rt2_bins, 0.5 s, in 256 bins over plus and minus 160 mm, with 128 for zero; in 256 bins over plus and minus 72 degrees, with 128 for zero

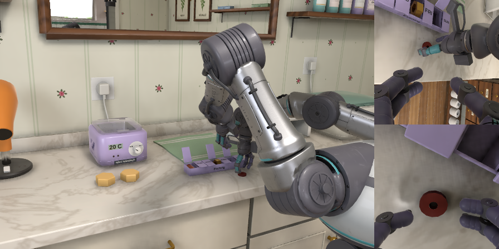R 437 -18 812, 0 0 -100, 49 -87 0, 36, tips 0 -24 84, 8 23 85, -8 23 85. L 376 74 943, 42 -58 -70, 1 -77 64, 24, tips 0 18 96, 8 -17 96, -8 -17 97. Camera -358 587 1224, 86 -44 -27, -45 -89 3

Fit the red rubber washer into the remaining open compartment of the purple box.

0 128 128 120 128 128 128 145 128 128 128 128 128 128 128 128 128 128 128 128 128 128 128 181 128 128 128 128 128 128 128 128 128
